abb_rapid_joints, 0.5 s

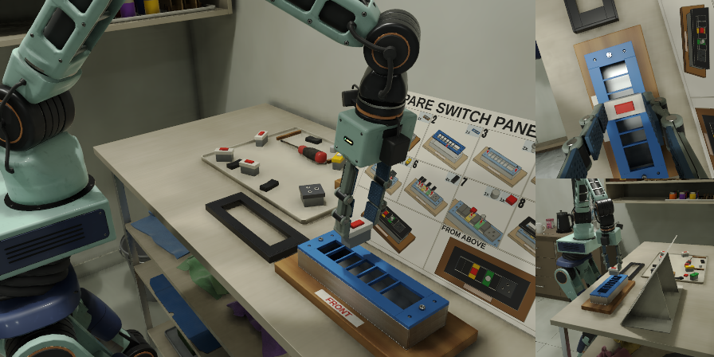R joints 54 39 7 82 3 67 -139, 402 -382 147, 1 19 -98, 100 -2 0, 49. Torso joints 379. Base. Camera -73 -866 545, 49 76 -44, 82 -56 -6
MoveAbsJ [54.3,39.2,7.1,81.9,3.4,67.1,-138.7], vmax, fine, tool0;
g_MoveTo 48.6;
Set_torso [379.3];
Set_base [0.0,0.0,0.0];

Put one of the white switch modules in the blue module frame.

MoveAbsJ [55.8,42.1,6.9,79.8,2.7,66.1,-141.4], vmax, fine, tool0;
g_MoveTo 40.7;
Set_base [0.1,0.1,0.0];
